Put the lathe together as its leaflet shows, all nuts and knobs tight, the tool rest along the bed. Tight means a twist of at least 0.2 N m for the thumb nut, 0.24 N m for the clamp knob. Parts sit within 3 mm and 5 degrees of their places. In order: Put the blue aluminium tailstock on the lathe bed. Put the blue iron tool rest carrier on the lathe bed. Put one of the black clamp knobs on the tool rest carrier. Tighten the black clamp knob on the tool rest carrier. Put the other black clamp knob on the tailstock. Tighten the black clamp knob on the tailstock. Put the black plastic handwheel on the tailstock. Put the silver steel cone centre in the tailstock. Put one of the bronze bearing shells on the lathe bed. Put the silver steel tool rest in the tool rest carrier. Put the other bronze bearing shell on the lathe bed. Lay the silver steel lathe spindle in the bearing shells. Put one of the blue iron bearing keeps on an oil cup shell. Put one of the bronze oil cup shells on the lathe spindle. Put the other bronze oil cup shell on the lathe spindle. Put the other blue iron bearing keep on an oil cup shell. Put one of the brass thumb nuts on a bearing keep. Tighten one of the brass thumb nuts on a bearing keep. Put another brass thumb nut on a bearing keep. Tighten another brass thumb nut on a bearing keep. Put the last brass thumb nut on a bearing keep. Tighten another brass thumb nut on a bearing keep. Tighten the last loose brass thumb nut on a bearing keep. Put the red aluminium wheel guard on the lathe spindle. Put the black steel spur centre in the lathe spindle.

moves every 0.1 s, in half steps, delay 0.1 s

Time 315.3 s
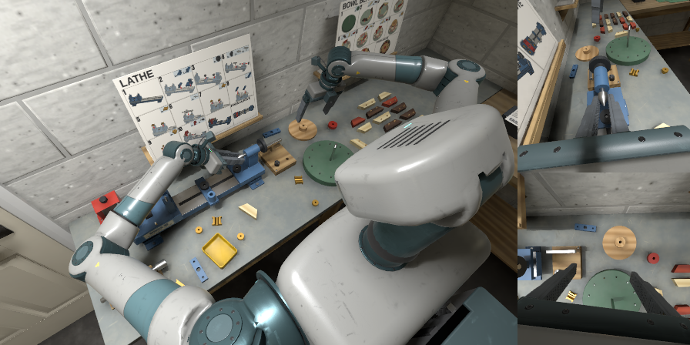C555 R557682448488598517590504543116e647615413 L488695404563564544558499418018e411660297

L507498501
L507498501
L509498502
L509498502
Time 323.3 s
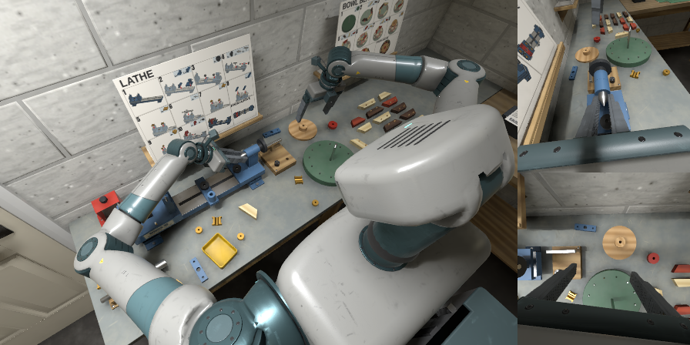C555 R557682448488598517590504543116e647615413 L491695406563564544558499418018e413660299

hold
hold
hold
hold
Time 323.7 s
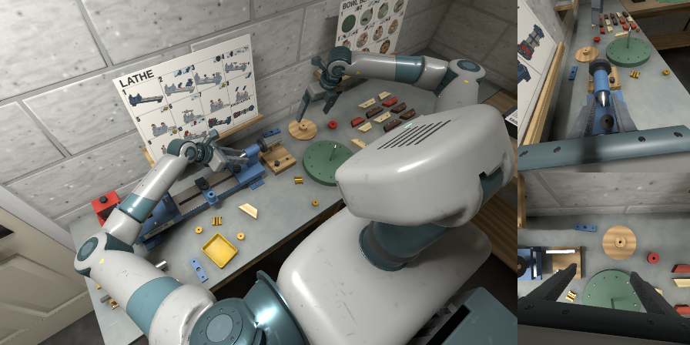C555 R557682448488598517590504543116e647615413 L491695406563564544558499418033e413660299

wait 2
L498496496
L491484489
L479470482
L460452463
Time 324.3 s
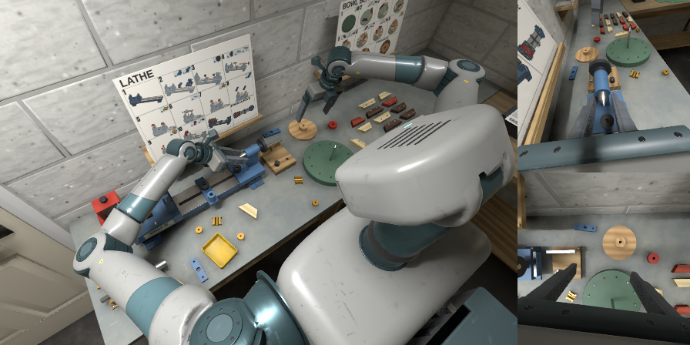C555 R557682448488598517590504543116e647615413 L490694405563564544558499418033e413660299

L448440450500498500500
L453450447496486499500
L469466453491472498504
L486484461488460495500
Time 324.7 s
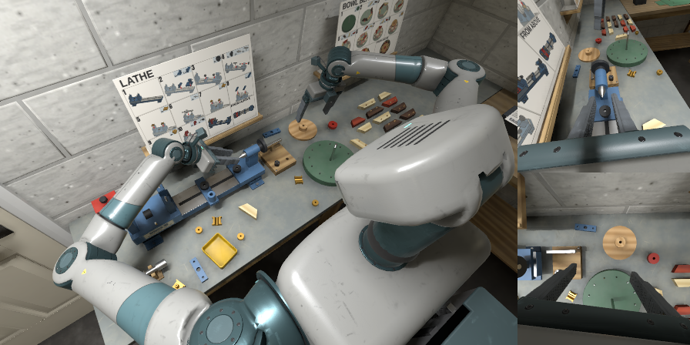C555 R557682448488598517590504543116e647615413 L482686398561565546561498421035e407655292

L494492464487456494497
L497498463485454493500
L497502463485452493500
L499502462487452494500
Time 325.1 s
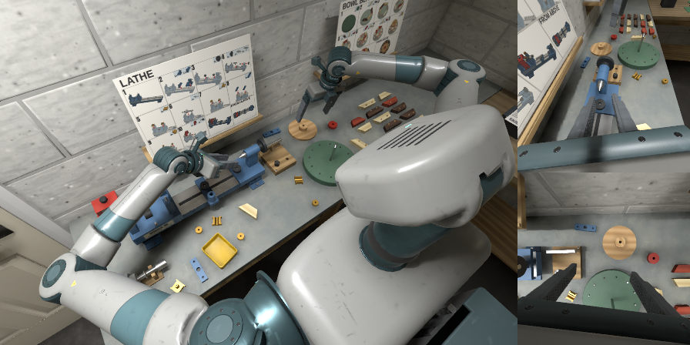C555 R557682448488598517590504543116e647615413 L481685393550567555579491439034e404655285

L501502462485452495500
L501500462485452495500
L501500462484452494505
L500502460485452493500
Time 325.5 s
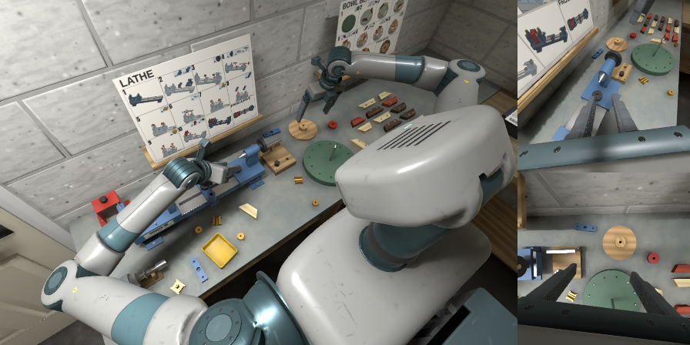C555 R557682448488598517590504543116e647615413 L481686387536570561592484464034e404658282

L498500459487452494500
L498502459485452495497
L498502459485452495500
L498502459484452494500
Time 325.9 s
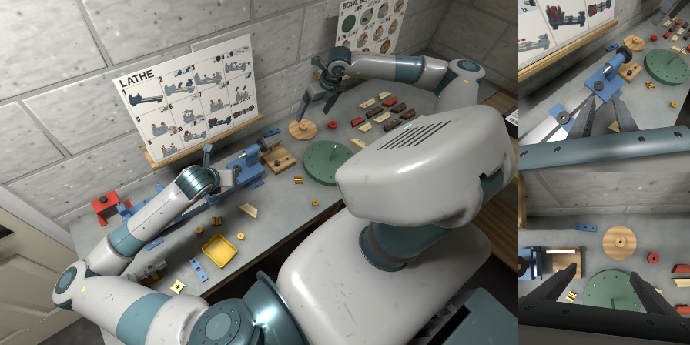C555 R557682448488598517590504543116e647615413 L481686380522574563597479491036e407662283

L497502458484452494500
L497502458485452495500e526514541
L497504458485452495500
L497506458485452495504
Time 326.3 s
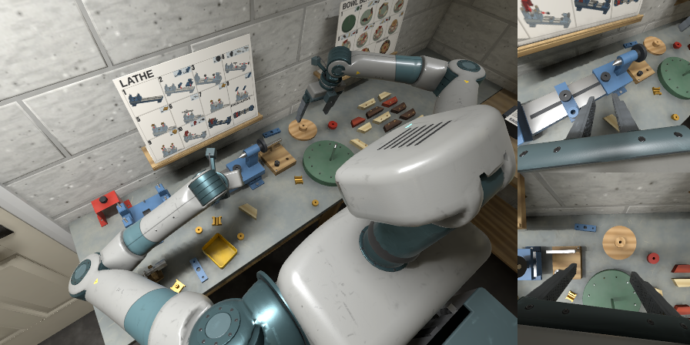C555 R557682448488598517590504543116e647615413 L481687374507579560595476520036e411666288

L494510461484452494500e526504546
L493512465484452494500e512480550
L489512472484452497497e501456554
L491512477484454497500e499446557
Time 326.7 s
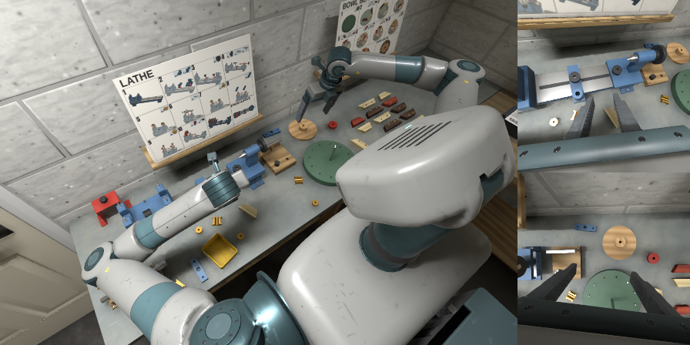C555 R557682448488598517590504543116e647615413 L480688368494584554585476547040e415667295

L491512479484454494500e500442555
R500498497 L493514481484452494500e501442554
L491514479484452494500e501440551
L490516481485452495500e502438547
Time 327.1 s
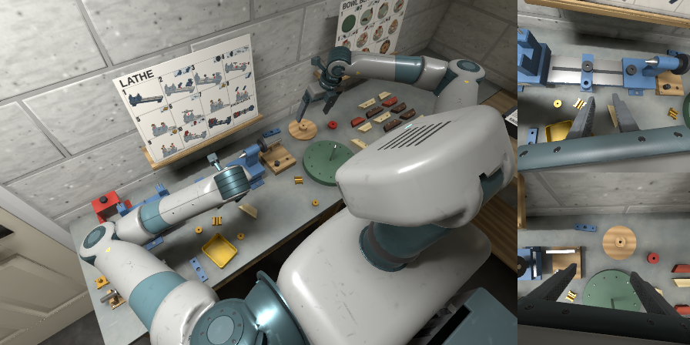C555 R557682448488598517590504543116e647615413 L479691365484589543568479570037e415658305

L490516481484452494500e500440543
L490516481484452494500e500438540
L492516482484452494500e501438538
L492516482485452495500e503438534
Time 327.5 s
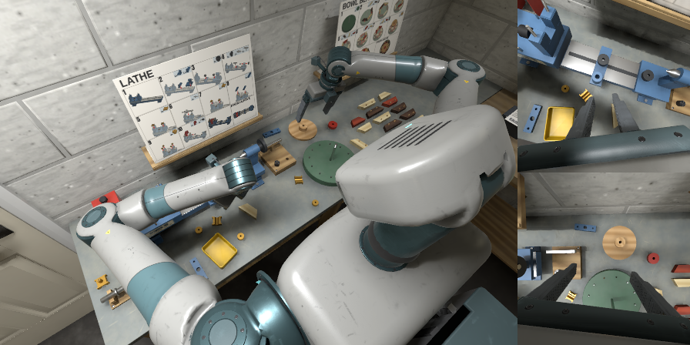C555 R557682448488598517590504543116e647615413 L477694363476593529546484587037e415648312

L493516481485452495500e501438530
L493516481487452494500e501436527
L493516481485452493500e500436524
L493516481485452493500e500436521
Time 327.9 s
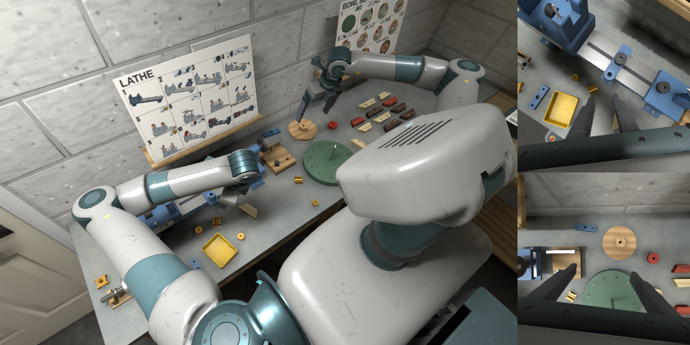C555 R557682448488598517590504543116e647615413 L476697360473595515520491598037e416638318

L493518484485454493500e503456515
L487536484488464495500
L483558486493474496500
L478574486496486499500
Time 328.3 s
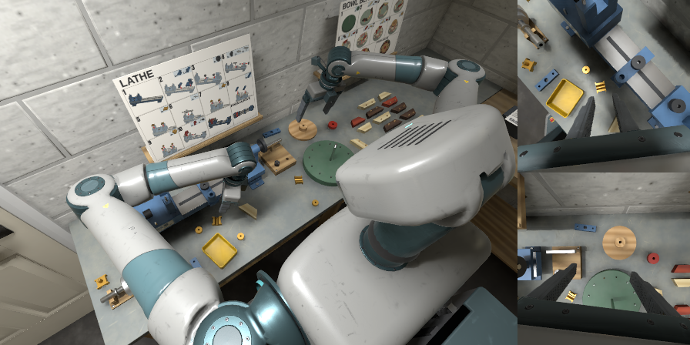C555 R557682448488598517590504543116e647615413 L475701358474597500496498600037e416630320

L477580490
L480568493e496536480
L487554494
L493530496
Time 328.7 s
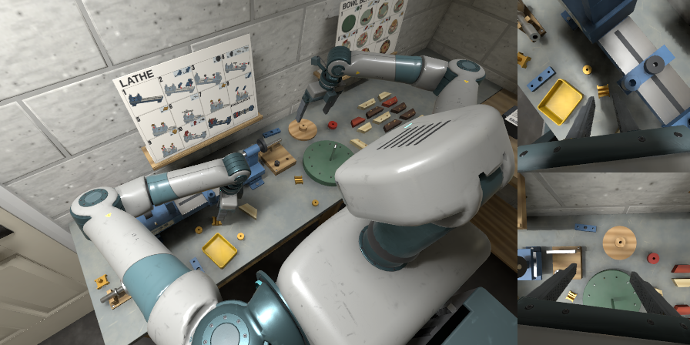C555 R557682448488598517590504543116e647615413 L471714357474597498491500600037e415638317

hold
hold
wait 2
L497502497
L496506499
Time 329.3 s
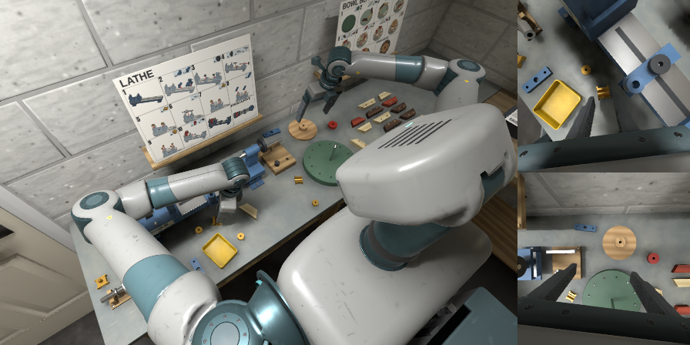C555 R557682448488598517590504543116e647615413 L470717356474597498491500600037e415639316

L494512498
L494512498
L493512496
L493512496
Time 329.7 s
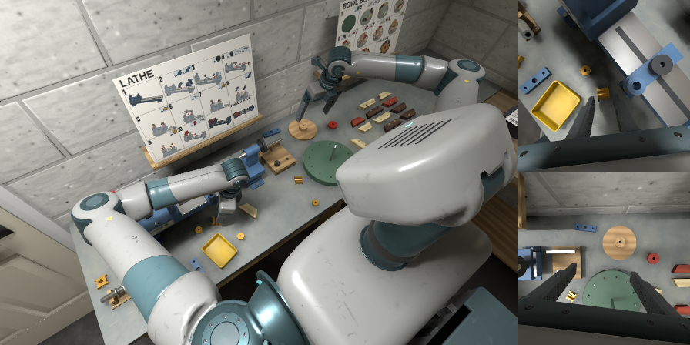C555 R557682448488598517590504543116e647615413 L470718356474597498491500600037e415640315

L494514498
L494514498
L494512498
L494512498
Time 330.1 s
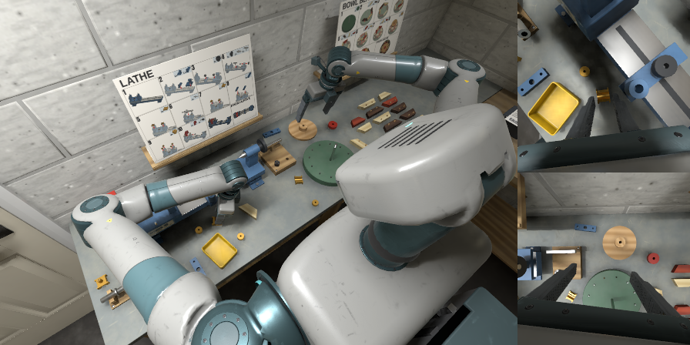C555 R557682448488598517590504543116e647615413 L469721356474597498491500600037e415642314

L494512498
L495514496
L495512496
L497512497
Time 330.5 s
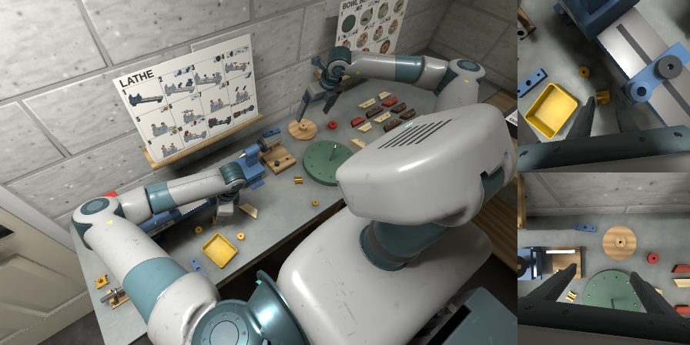C555 R557682448488598517590504543116e647615413 L468723356474597498491500600037e414643313

L496512499
L496514499
L497514497
L497514497
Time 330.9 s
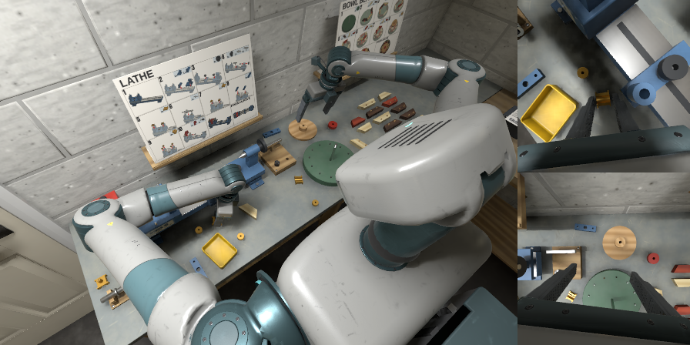C555 R557682448488598517590504543116e647615413 L467725356474597498491500600037e414644313

L497512497
L497510497
L498508496
L498506496
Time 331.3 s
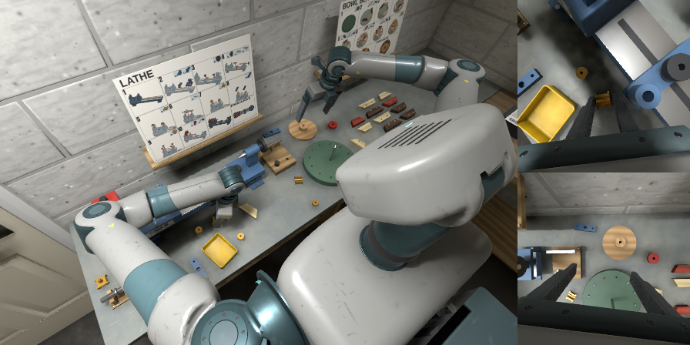C555 R557682448488598517590504543116e647615413 L467728356474597498491500600037e415645312

hold
hold
hold
hold
L500498497500500500462
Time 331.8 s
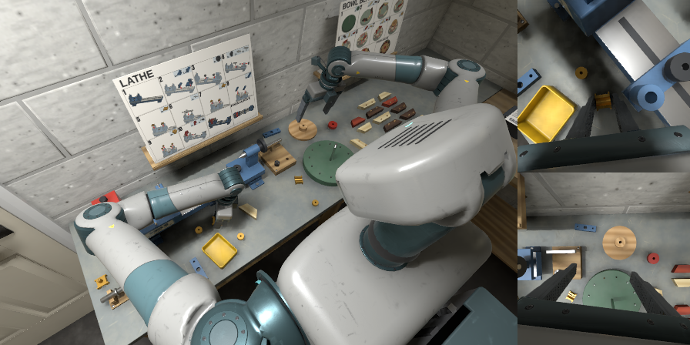C555 R557682448488598517590504543116e647615413 L466729356474597498491500600037e415646312

Le499492504
hold
hold
hold
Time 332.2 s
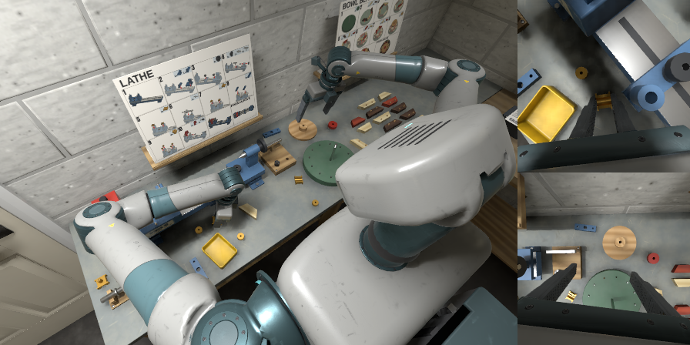C555 R557682448488598517590504543116e647615413 L466729356474597498491500600030e414645312

hold
R495498496497506500496 L501480496
R490498494494516500489 L504458493
R482500493490528502500 L506426490
R478500492487536502493 L506404484500502500500
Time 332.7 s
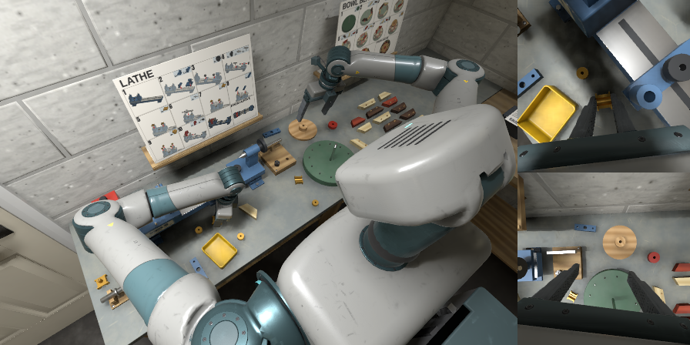C555 R556682448488598516591505540105e646615414 L467726356474597498491500600030e414644312

R475502492485542503500 L495394478500512500500e475434495
R474500491485544503493 L481398470498522499500
R472500492485546503500 L462406465498534499500
R471500491485544503492 L450414460500540500500
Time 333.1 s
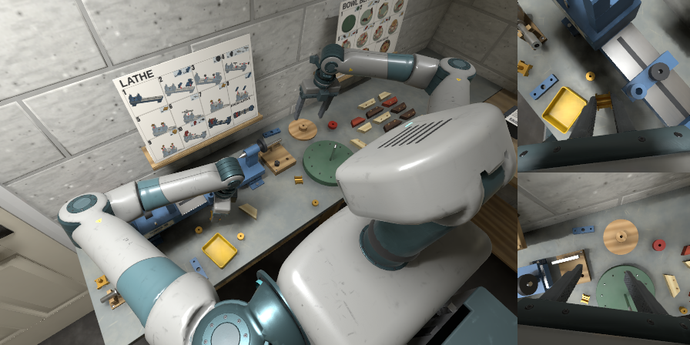C555 R553683448490599510598508519091e641615416 L466711353474597500497499600030e411635312

R471500491485544503500 L446418456500546500500
R471500491485544503493 L443420456499546502500
R472502492485546503500 L443422459499548502500
R475502492483546504493 L440422462499548502500e452430409
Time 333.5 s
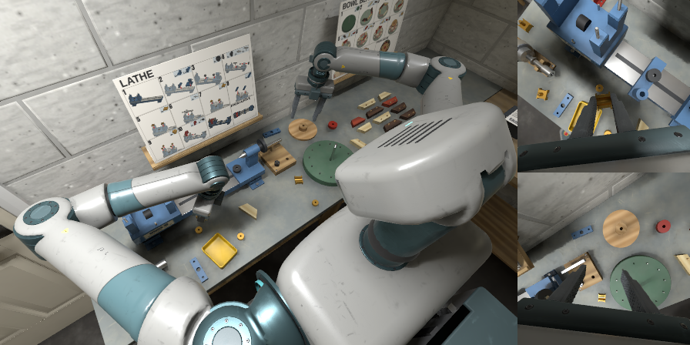C555 R548683447490599504599510492076e636616418 L458697347475597506521499598030e402623300

R474502491483546504500e472506511 L436426464500546500500
R472500489483544504493 L429432463500544500500
R471498491485544503500 L415446464500542500500
R471502488485544503493 L401464465500540500500
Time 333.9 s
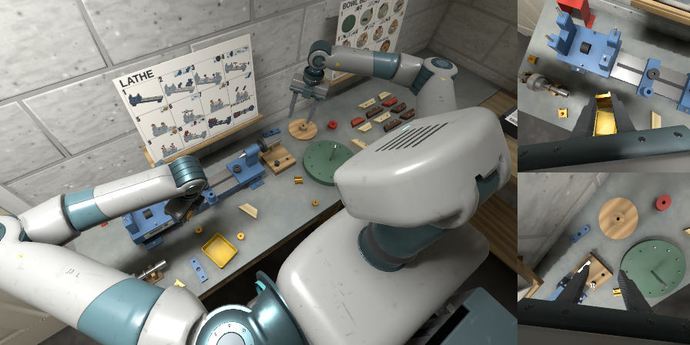C555 R544683446488599497593510466062e632617420 L448685341478597512547499588030e394612284

R469502490485546503500 L389476470500538500500
R471502491483546504492 L386478473500538500500
R472502492483546504500 L387478475502538501500
R474504491483544504493 L389478476500536503500
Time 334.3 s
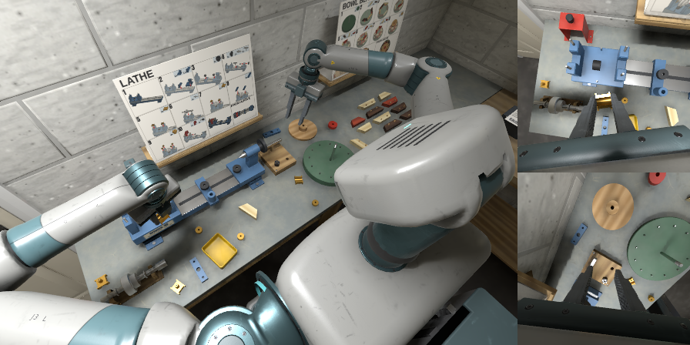C555 R538684444485599491581507442047e629618421 L431680336482597517565499576030e389609260

R475506492485544503500 L390478484500534503500
R472512492485542503495 L392484500500530503500
R461534490490532502500 L400494530502520501500e501496477
R447556488493518502496 L412510554
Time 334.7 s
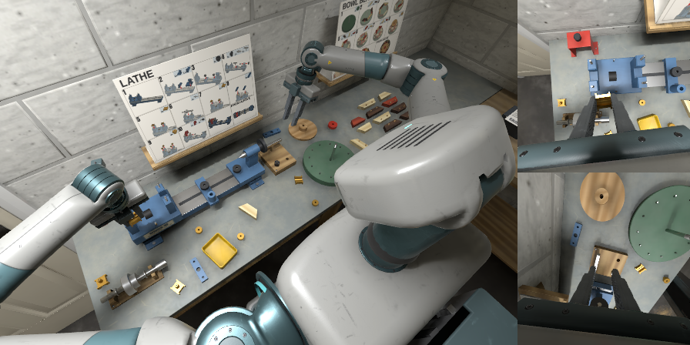C555 R534685443481597486564502423035e627620422 L412677334485597520579499561030e389609242

R439574485 L437534554
R445574484 L460554540
R459560486e457524508 L482558518
R472540487 L496546505
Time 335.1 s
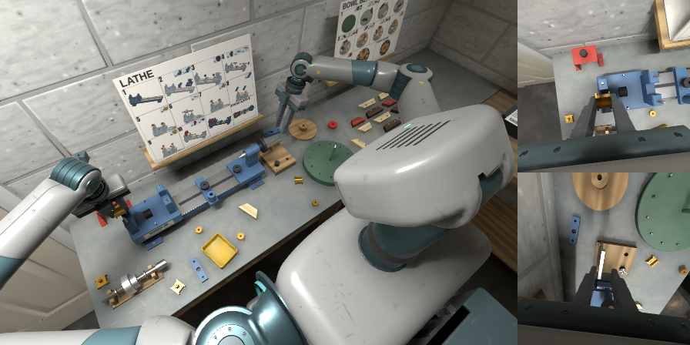C555 R525696441479597484557499418031e619625423 L400681342486597521582499558030e389610245

R487522491 L503526497
R494508495502500501503
hold
R500500500500500500496 L502498501500502500500
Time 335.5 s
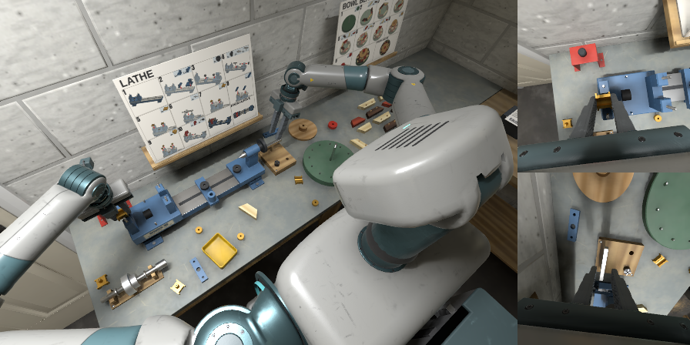C555 R521701440479597485558500418034e616627423 L399687342485597522582499558030e389613245

hold
hold
hold
L503498497
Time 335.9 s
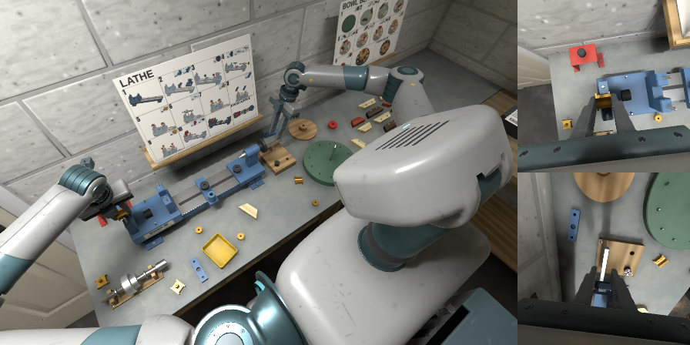C555 R521702440479597485558500418030e616627424 L399687343486597522582499557030e389613245

hold
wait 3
R506498500
hold
hold
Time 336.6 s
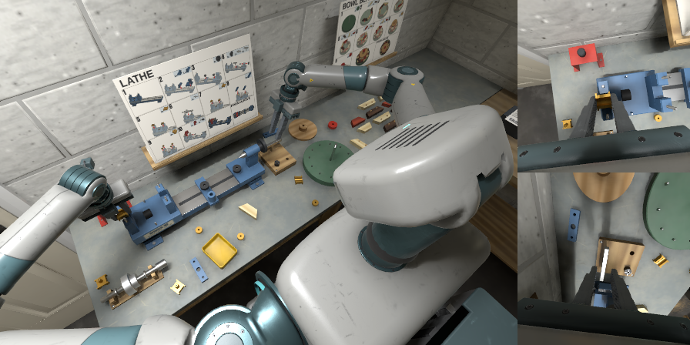C555 R521702440479597485558500418030e616627424 L399688342486597522582499557030e389613245

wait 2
R500500500
R498506499
R498510499
R500512497502500501500
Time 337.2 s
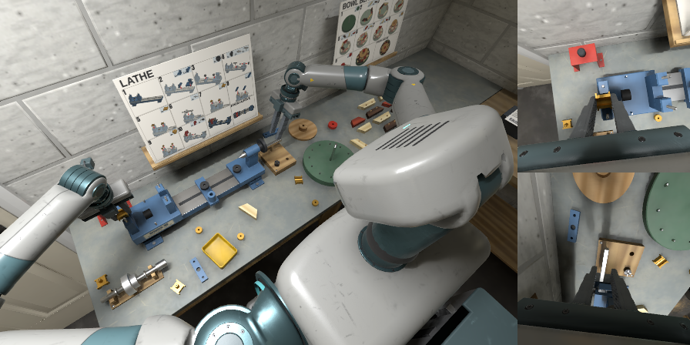C555 R521702440479597485558500418030e616627423 L399688342486597522582499557030e389613245

R500512497
R500512497
R500512497500500500503
R500512497
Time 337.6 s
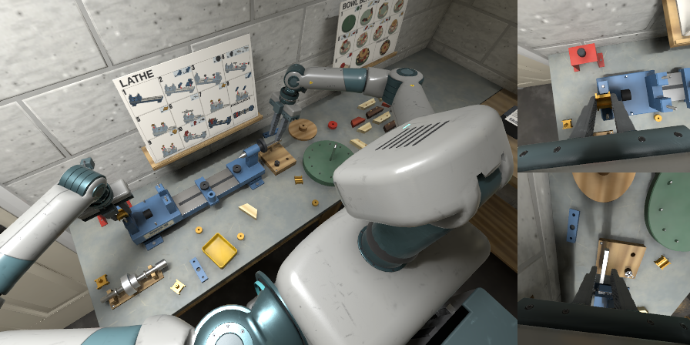C555 R521704440479597485558500418030e616628423 L399688342486597522582499557030e389613245

R500512497
R500514497500500500495
R500514497
R500514497
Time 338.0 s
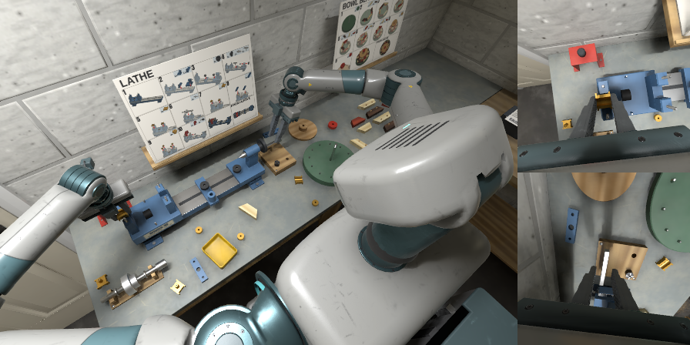C555 R521707440479597485558500418033e615629423 L399688342486597522582499557030e389613245

R500514497502500501505
R500514497
R498514496
R497512497
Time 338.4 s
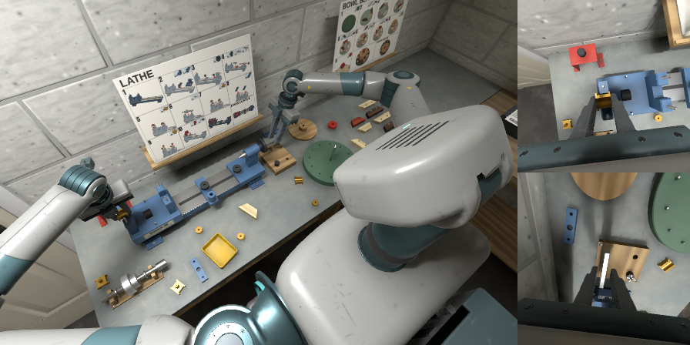C555 R520709440479597485558500418028e615631423 L399688342486597522582499557030e389613245

R497512497
R498514499
R500514497500500500503
R498514496
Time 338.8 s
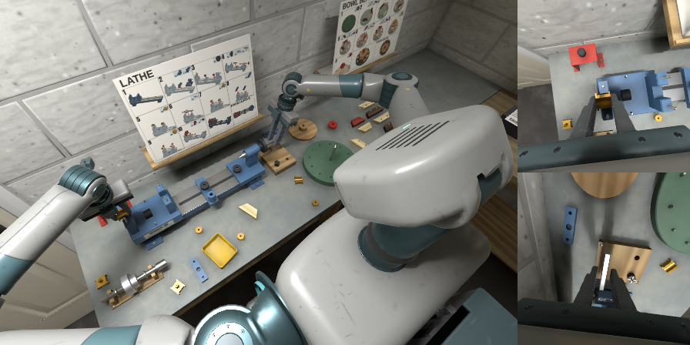C555 R520712439479597486558501418028e614632423 L399688342486597522582499557030e389613245

R498512496500500500495
R497512497
R498510499
hold
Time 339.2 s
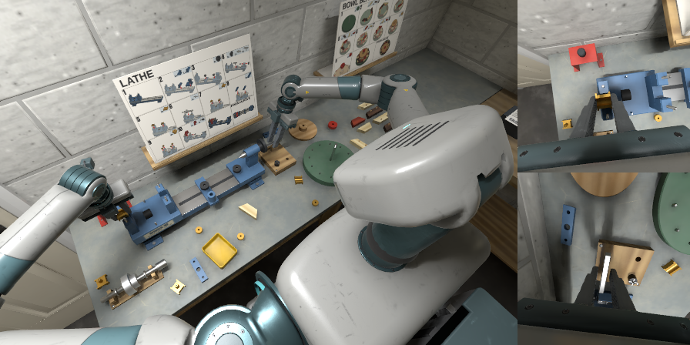C555 R519714439479597485558500418026e614633423 L399688342486597522582499557030e389613245

hold
hold
hold
hold
R501498498500500500474
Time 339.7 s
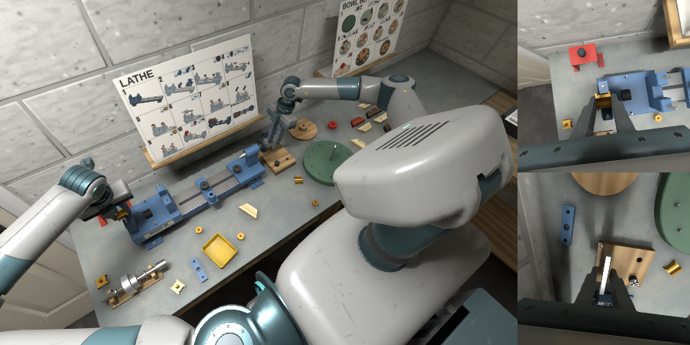C555 R519715439479597485558500418026e613634423 L399688342486597522582499557030e389613245

hold
hold
hold
hold
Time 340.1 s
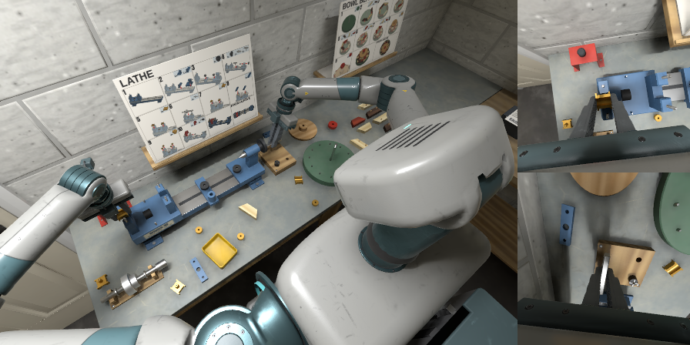C555 R519715439479597485558500418012e613634423 L399687342486597522582499557030e389613245

hold
R500496500
R500492500
R500486500
R500482500
R500480500
R500480500
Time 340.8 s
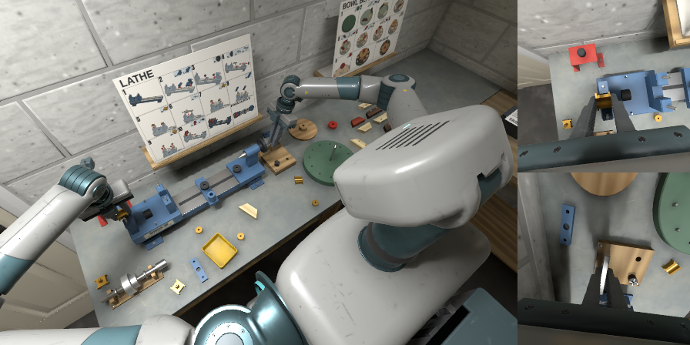C555 R519714439479597485558499418012e613633423 L399688343486597522582499557030e389613245

R501480498
R501482498
R501482498
R501482498
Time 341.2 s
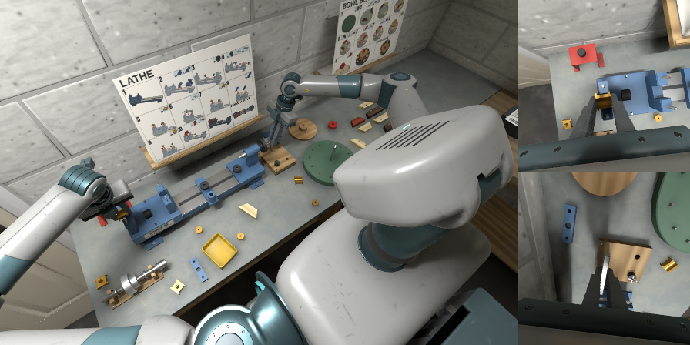C555 R519711439479597485558500418012e613632423 L399687342486597522582499557030e389613245

R501482498
R501482498
R503482497
R503482497
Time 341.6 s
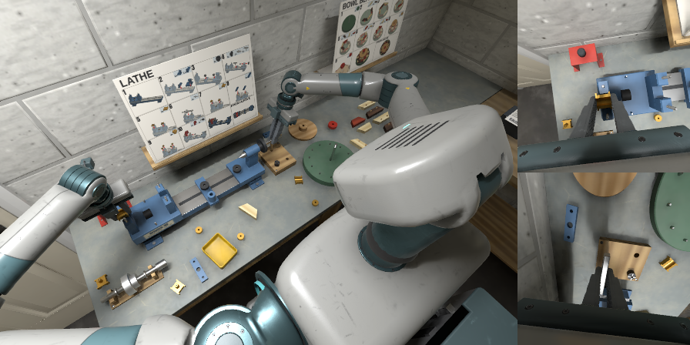C555 R519709439479597485558500418012e614631423 L399688342486597522582499557030e389613245

R501482498
R501484498
hold
hold
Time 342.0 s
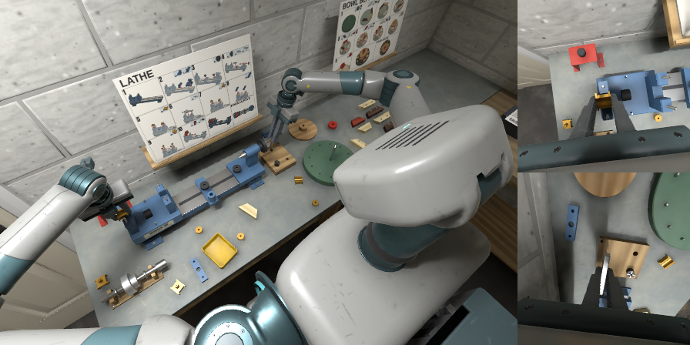C555 R519707439479597485558500418012e614630423 L399687342486597522582499557030e389613245

hold
R504478498
R508456494
R516426482
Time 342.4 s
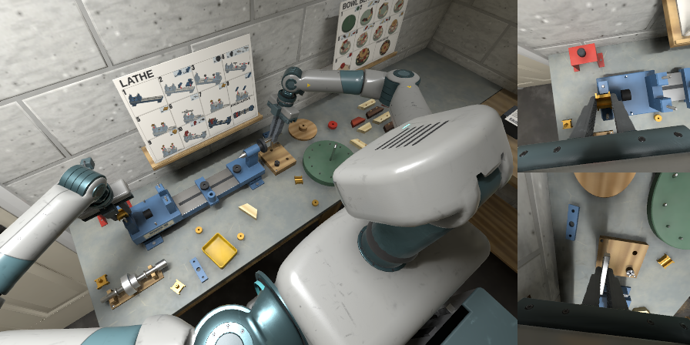C555 R519705439479597485558500418012e614630423 L399688343486597522582499557030e389613245

R526410464
R539414439
R549430418e553466490
R551444401
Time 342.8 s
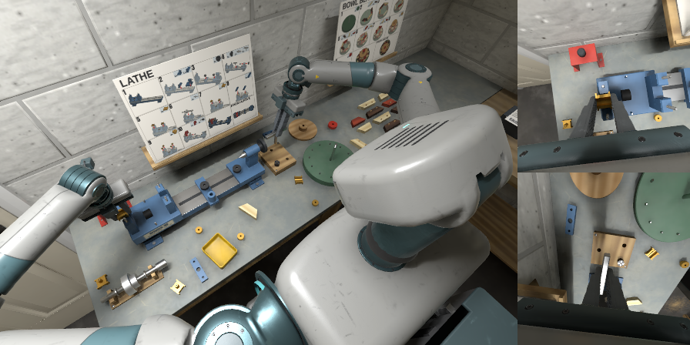C555 R523692433479597486557501418012e620624423 L399688342486597522582499557030e389613245

R540454392
R506464392
R469474395
R432484405
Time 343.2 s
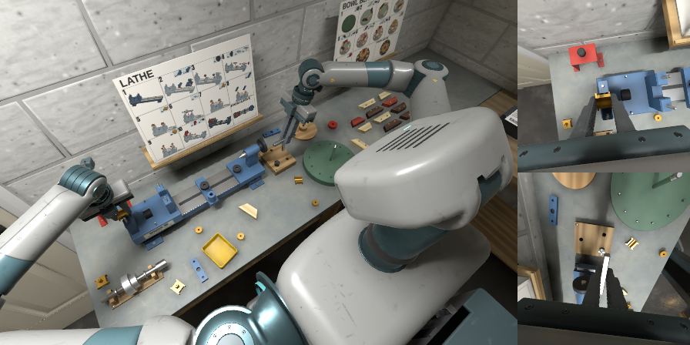C555 R528685416479597486557501418012e628620421 L399687342486597522582499557030e389613245

R411492416e400500525
R399494424
R395494426
R395496429
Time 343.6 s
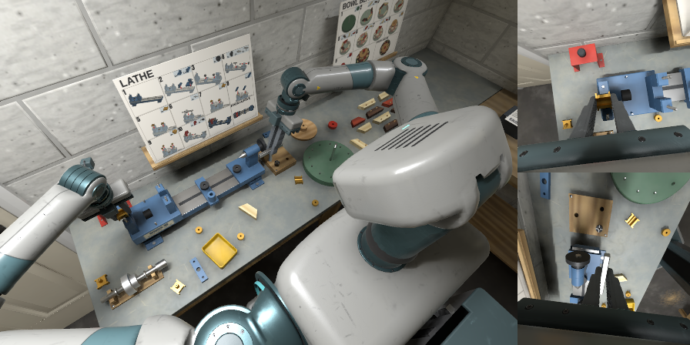C555 R514684402479597485558500418012e615620425 L399688343486597522582499557030e389613245

R398498431
R400498432
R401498431e375502495
R400498430
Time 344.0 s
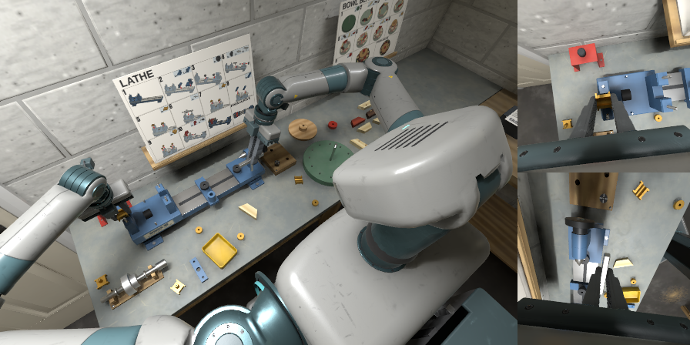C555 R496684391479597485558500418012e594621426 L399688342486597522582499557030e389613245

R398498428
R397498430
R397500433
R403500438
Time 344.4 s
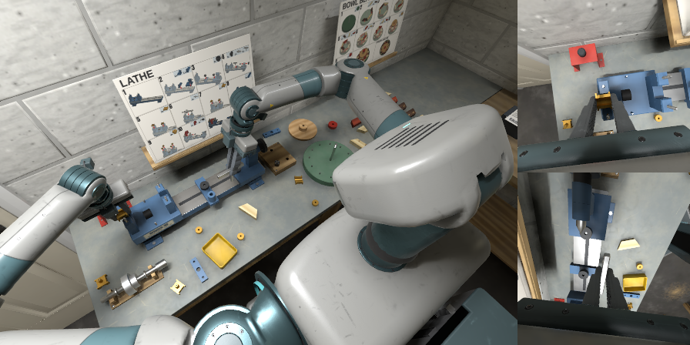C555 R479684380480597485558500418012e574622424 L399688342486597522582499557030e389613245

R414502447 L503496500
R434502457
R455502469e446500480
R479500482
